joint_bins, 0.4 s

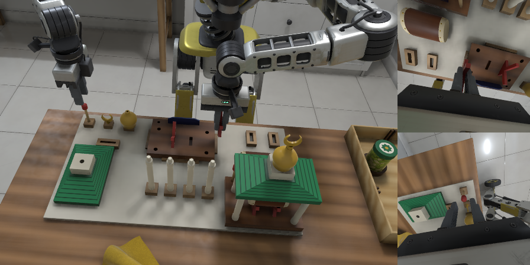R joints 85 88 -88 122 -92 88 -56, 329 -376 123, 0 0 -100, -100 0 0, 29. L joints 94 13 -103 102 -88 77 -91, 371 -8 93, 0 1 -100, 1 -100 -1, 7. Torso joints 374. Base. Camera 925 -79 701, -65 2 -76, -4 100 6

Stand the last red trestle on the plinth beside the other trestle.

128 128 128 128 128 128 128 68 120 87 131 83 130 130 125 1 128 128 128 128
